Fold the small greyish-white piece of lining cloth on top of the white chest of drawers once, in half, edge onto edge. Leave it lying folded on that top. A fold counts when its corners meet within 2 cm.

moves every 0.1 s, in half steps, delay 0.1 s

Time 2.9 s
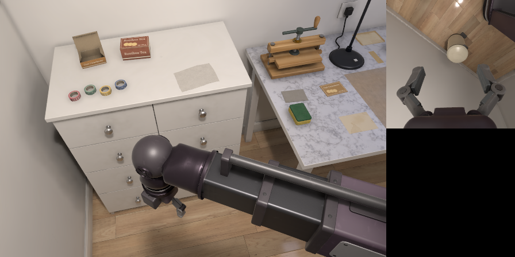C551 R482658321500600501584501445070e506609312

hold
R504500514500498500500
R508500534498494499500
R509500562498488499500
R508500589500484500500
R506500601500482500500
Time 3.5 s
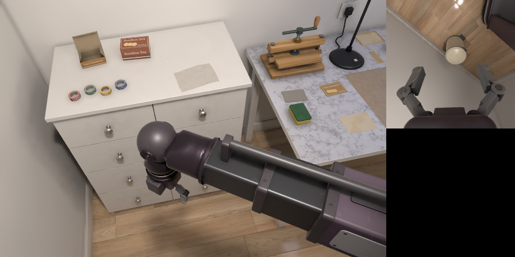C551 R483658331500600500587500451070e506609319

R505500605500480500500
R503500604502480501500
R501500606502482501500
R501500604500482500500
R503500604500480500500
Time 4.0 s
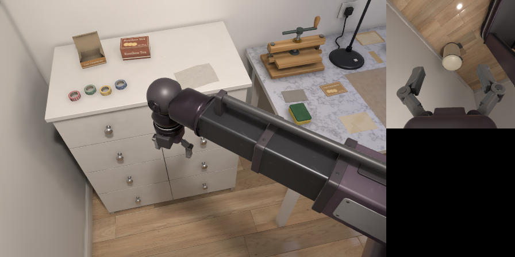C551 R484658360500600500594500467070e506609344

R505500605503480499500
R506500603503482499500
R506500603500482500500
R508500604500482500500
R512500603502482501500
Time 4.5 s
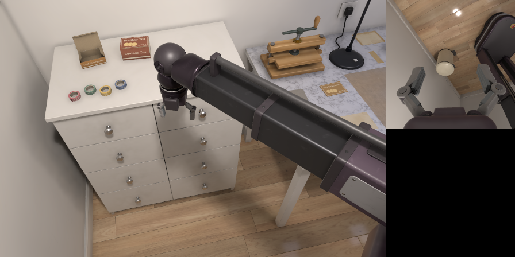C551 R486658389500600499599500485070e505609370

R513500601502482501500
R515500602500480500500
R515500602500480500500
R516500602502482501500
R519500601502482501500
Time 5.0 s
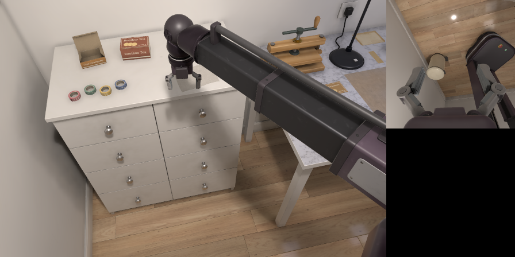C551 R490658417500600500600500503070e507609396

R523500602500482500500
R525500603500482500500
R525500601501482498500
R528500600503480499500
R528500598502480501500
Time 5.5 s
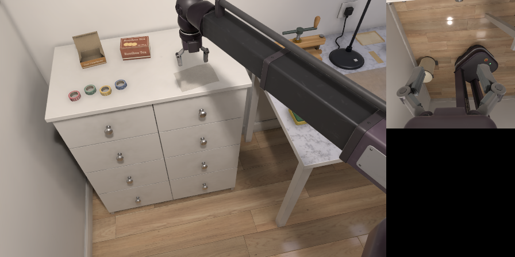C551 R496658445500600500598500520070e511609422

R530500599500482500500
R528500585500484500500
R523500565500488500500
R515500537500492500500
hold
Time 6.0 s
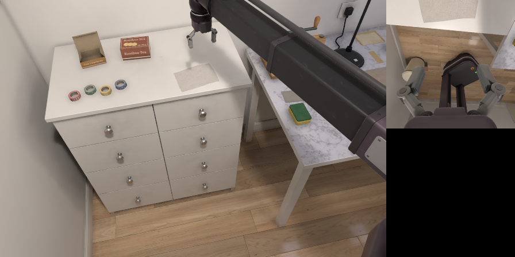C551 R504658467500600499594500535070e517609445

R501500503
hold
hold
R500504500
R500512500e499514497
R500526500e501526498
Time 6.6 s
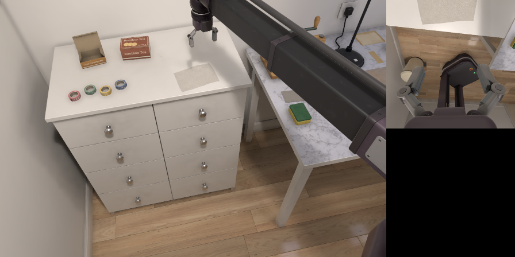C551 R504658468500600500593500536070e518610447

R500540500e501538498
R500550500e501544498
R500558500e501544498
R500558500e501544498
R500556500e501544498
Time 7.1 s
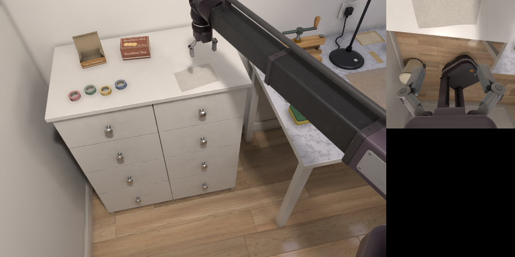C551 R504670468500600500593500536070e518620447

R500556500e501542498
R500558500e501544498
R500556500e501544498
R500556500e501544498
R500556500e501544498
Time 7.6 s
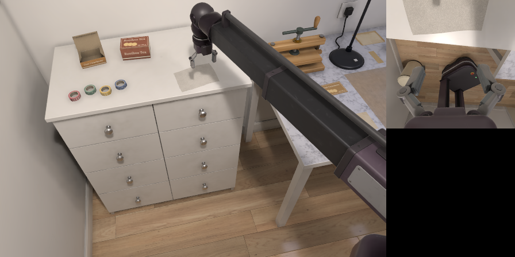C551 R504682468500600500593500536070e518632447

R502556501e501544498
R502556501e501544498
R500550500e501544498
R500536500e501536498
R500518500e501518498
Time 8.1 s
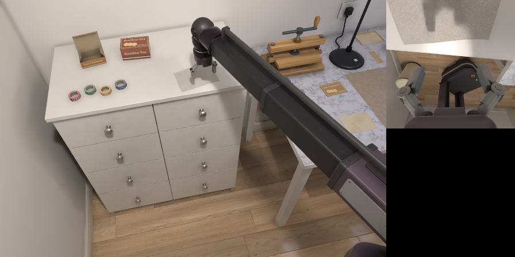C551 R504695468500600500593500536070e518645447

hold
hold
R484500528502498501479
R468500557502494501500
R462500570500492500500
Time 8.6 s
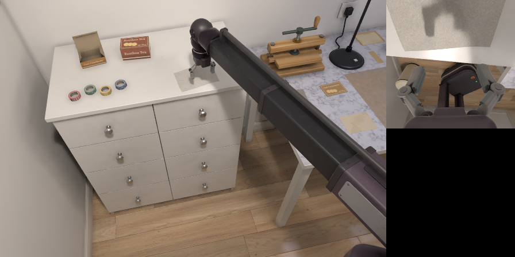C551 R502696472500600501593500537067e516647449

R466500565500492500500
R480500540
R494500513
hold
hold
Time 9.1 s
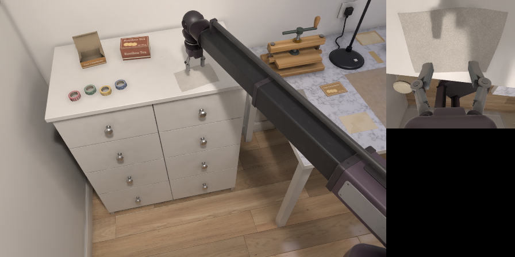C551 R496696483500600500591500541049e510647462

hold
hold
R500504500
R500518500e500518500
R500534500e500534500
R500546500e500542500
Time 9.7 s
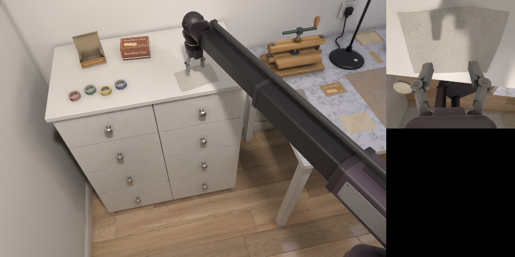C551 R496697483500600501591500541049e510649461

R500548500e500544500
R502540501e500540500
R502526501e500526500
R500508500
hold
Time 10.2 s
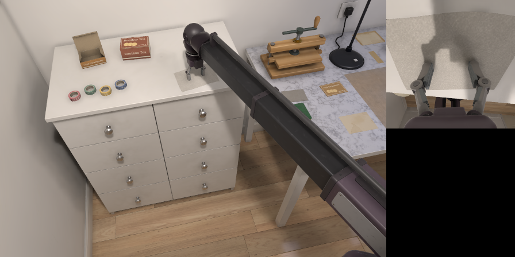C551 R496708483500600501591500541050e510659461

hold
R499500502500500500493
hold
hold
hold
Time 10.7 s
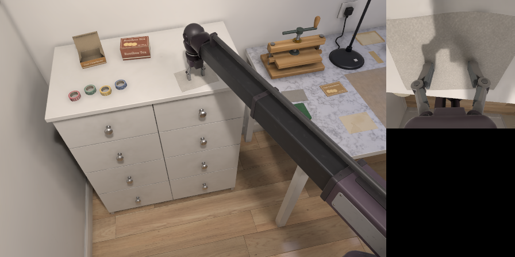C551 R496708483500600501591500541046e510659461

R499502502500500500494
hold
R499504502
hold
R499504502498500499492
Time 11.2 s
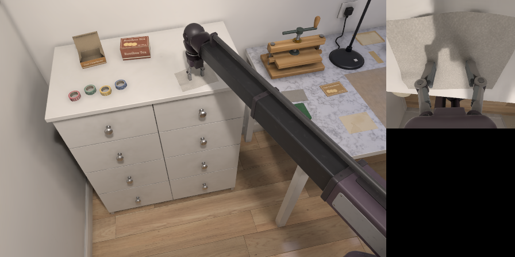C551 R496707483500600501591500541042e510659461

hold
hold
hold
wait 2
R499504504500500500508
hold
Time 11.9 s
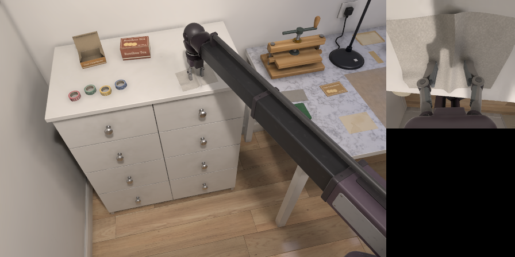C551 R496707483500600501591500541037e510659462

hold
hold
hold
R497504503500500500490
hold
hold
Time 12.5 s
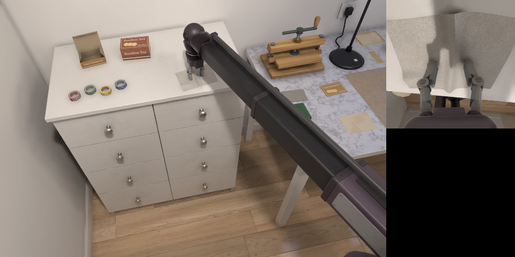C551 R496707483500600501591500541035e510659461

R499504504
R499504504498500499490
R499506504498500499490
R499506504
R499506504500500500490
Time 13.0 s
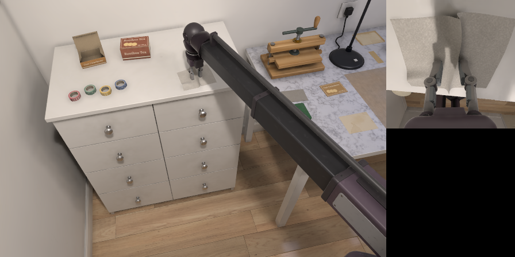C551 R496707482500600501591500541023e509659462

R499506504500500500490
hold
R498506506498500499493
hold
hold
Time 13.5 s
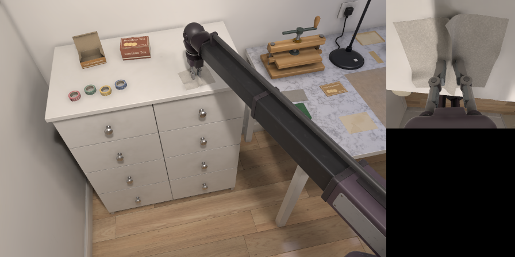C551 R496707483500600500591500541009e510659462

hold
hold
R496506505
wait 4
R498498506e500492500
R498482506e500476500
R499466504500500500495e500462500
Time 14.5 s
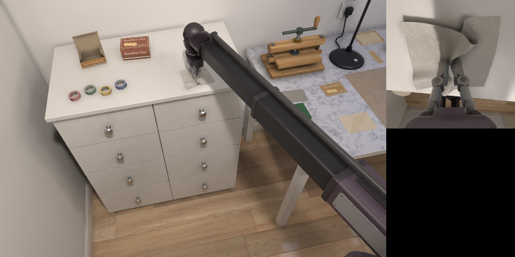C551 R496707483500600500591500541006e509658462

R501458498e500462500
R500472500e501474498
hold
hold
hold
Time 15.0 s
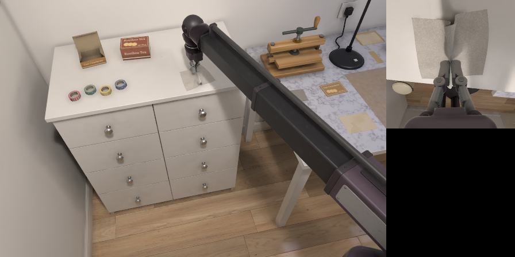C551 R496700483500600500591500541002e509651462

hold
hold
R501500498497500509500
R503498497491500520500
R505496497489500528500
R503492499485498533500
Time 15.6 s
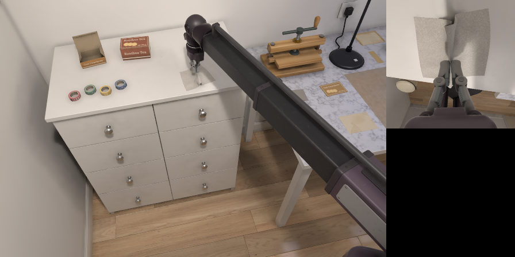C551 R496700483493600497591507541002e513651463

R502486501484498535500
R503482503485500533500
R504478501485500533500
R504476501485500531500
R504476501487500527500
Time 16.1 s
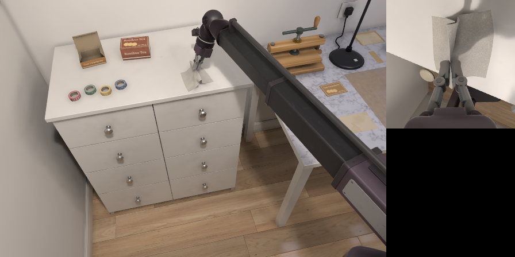C551 R497696483464592484584540538002e527651469

R504480501491500520500
R504488501496500511500
hold
hold
hold
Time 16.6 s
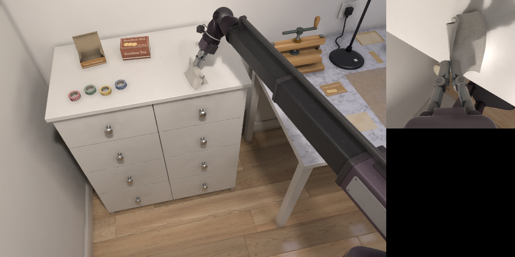C551 R498692483450584478576555535002e533651471

hold
R500498500
R500488500e499490502
R500474500e499474502
R500464500e499464502
R500464500e499466502
R500476500e499478502
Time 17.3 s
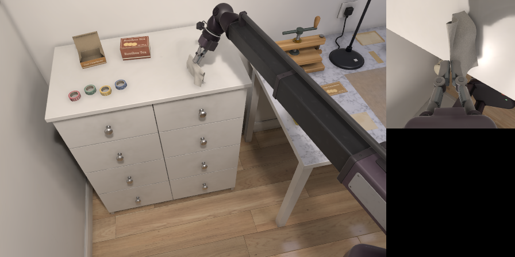C551 R498688483450584478576554535002e533647471

hold
hold
hold
hold
hold
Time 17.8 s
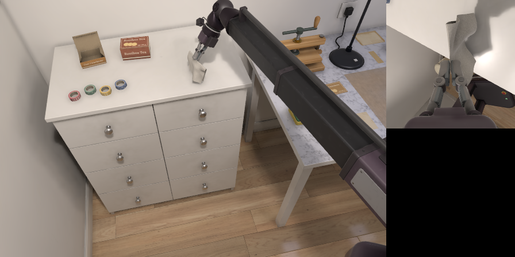C551 R498685483450584478576554535002e533644471

hold
hold
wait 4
R500500500
R500506500e499508502
R500514500e499516502
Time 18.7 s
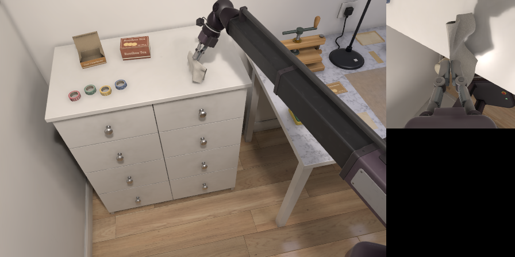C551 R498685483450584478576554535002e533644471

R500516500e499516502
hold
hold
hold
hold
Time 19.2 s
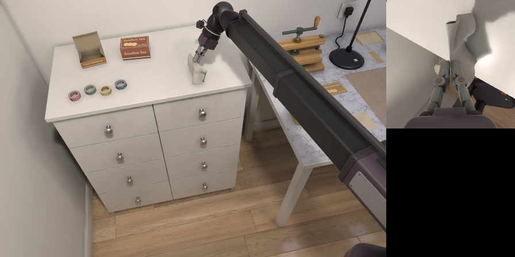C551 R498687483450584478576554535002e533646471

hold
R507502504498500499500
R514504509499502497500
R520506511502502494500
R524506510503500491500
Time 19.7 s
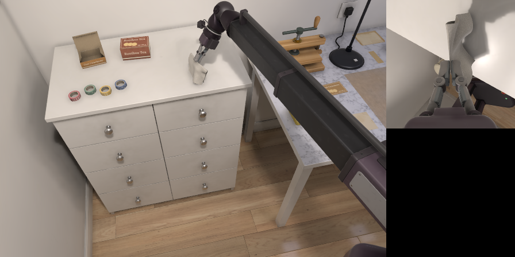C551 R499688484451584478577554534002e534647472

R528508511506500489500
R529512514506500487500
R529514514507500485500
R527512513508500484500
R526512511508500482500
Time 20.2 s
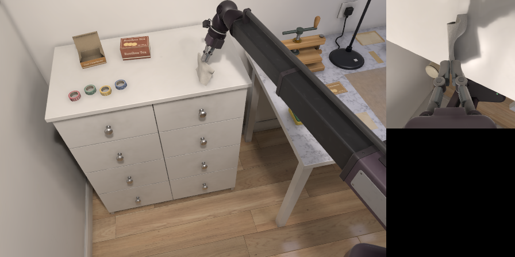C551 R506690488460590482582544536002e537647473

R526514511509500478500
R522516509511500472500
R516514508512500470500
R508508503508500482500
hold
